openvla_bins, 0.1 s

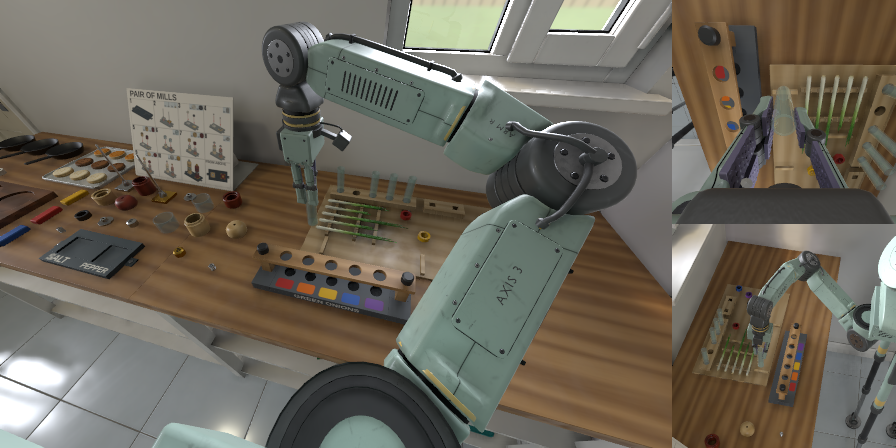R -57 -70 504, 1 70 71, 25 -69 68, 23. Base. Camera 500, 0 -71 -71

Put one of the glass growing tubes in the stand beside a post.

119 138 116 128 128 128 41 128 128 128
